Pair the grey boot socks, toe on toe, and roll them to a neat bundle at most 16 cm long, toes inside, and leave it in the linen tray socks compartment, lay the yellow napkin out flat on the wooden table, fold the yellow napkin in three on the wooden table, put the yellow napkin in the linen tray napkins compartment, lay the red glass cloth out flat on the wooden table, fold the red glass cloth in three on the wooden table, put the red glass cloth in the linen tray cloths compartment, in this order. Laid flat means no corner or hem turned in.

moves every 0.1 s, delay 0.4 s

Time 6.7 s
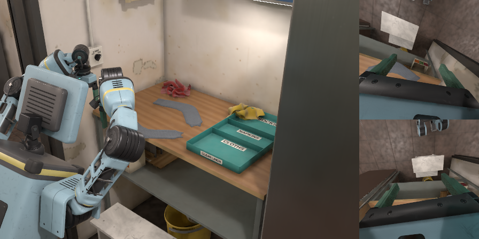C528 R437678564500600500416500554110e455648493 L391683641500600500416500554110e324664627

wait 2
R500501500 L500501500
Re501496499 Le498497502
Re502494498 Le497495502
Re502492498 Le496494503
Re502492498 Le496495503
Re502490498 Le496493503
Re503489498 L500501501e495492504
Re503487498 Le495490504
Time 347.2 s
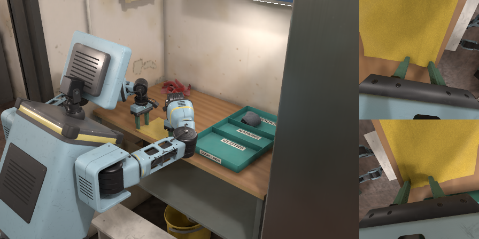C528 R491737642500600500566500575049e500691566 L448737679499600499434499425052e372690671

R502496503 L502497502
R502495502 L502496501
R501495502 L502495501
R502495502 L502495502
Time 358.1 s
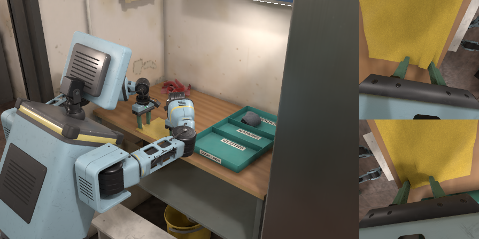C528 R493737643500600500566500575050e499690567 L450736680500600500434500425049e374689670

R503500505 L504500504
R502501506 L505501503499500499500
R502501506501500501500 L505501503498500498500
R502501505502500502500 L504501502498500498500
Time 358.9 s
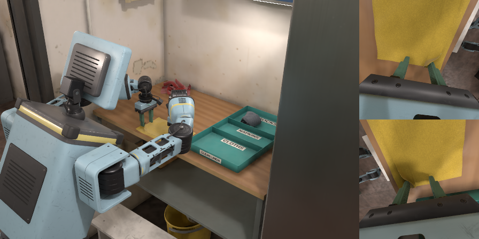C528 R495735647499600500566500575050e496689570 L454735683501600498434499425049e378688669

hold
hold
hold
R500500501501500501500 L502500499499500499500
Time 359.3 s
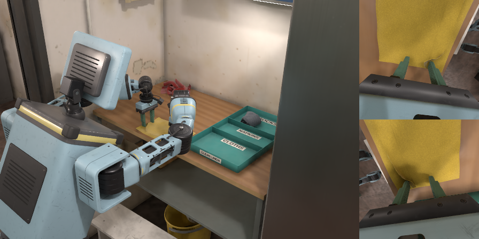C528 R495736649496600503566500575050e496690570 L455736684503600496434499425049e379689669

R499500503503500503500 L503500499497500497500
R498500504504500505500 L504500498496500495500
R497500505505500506500 L505500498495499494500
R496500507506500507500 L507500497494500493500
R496500507507500508500 L507500496493500492500
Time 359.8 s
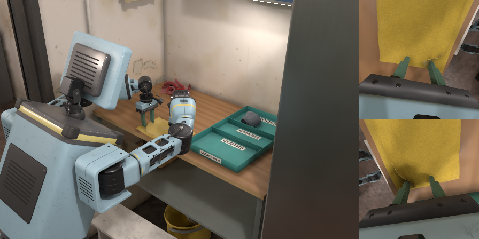C528 R495736649496600503566500575050e496690570 L455736684504600496434500425049e378689669

R495501507507500508500 L508500495493500492500
R493500508508500508500 L508501495493500492500
R493500508508500508500 L509500494493500492500
R493500508507500508500 L508500494493500492500
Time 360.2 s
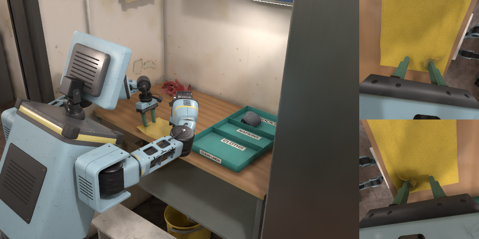C528 R494736651489599510566500575050e497692569 L457736683511599490434500425049e377691669

R492500508507500508500 L509499493493500492500
R492500508507500507500 L509499493493500493500
R493499507506500506500 L508500493494500494500
R494499506505500506500 L507499494495500494500
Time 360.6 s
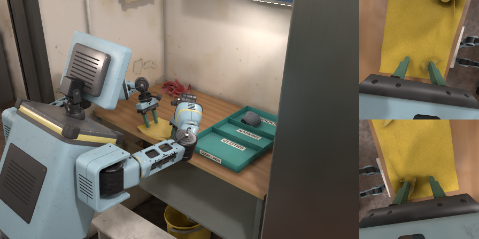C528 R491736654475594522566500575050e500695566 L461736680525594478434500425049e375694670

R495500505504500505500 L505499496496500495500
R496500504503500503500 L504500497497500497500
hold
R499500500
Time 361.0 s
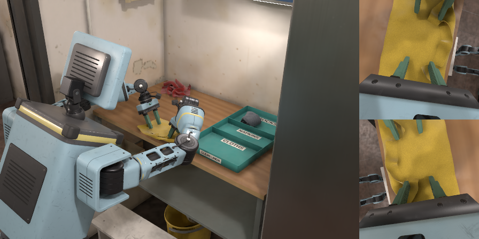C528 R488736658466589531566500575050e500699565 L465736677534589469434500425049e374698670

hold
hold
hold
hold
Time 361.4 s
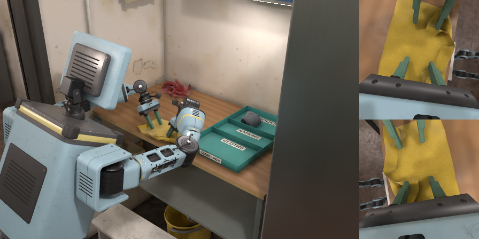C528 R486736659461586534566500575050e500701565 L467735676539585465434500425049e373700670

R501496500 L500496500
R501491500499500499503 L500491500501500500503
R502485499499500499503 L499486501501500501500
R503482497498500498492 L497483503502500502496
R506480495497500497500 L495481505503500504500
R508480492496500495497 L492479507504500505494
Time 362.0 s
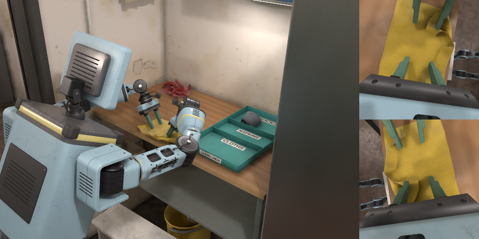C528 R487735659461586534566500575050e500700565 L467734676539586466434500425049e373699670

R509482487494500494500 L486482507505500506500
R508485483493500492500 L482485507507500507500
R507489481493500493500 L480489506507500507500
R506492482494500494500 L481492504505500507500
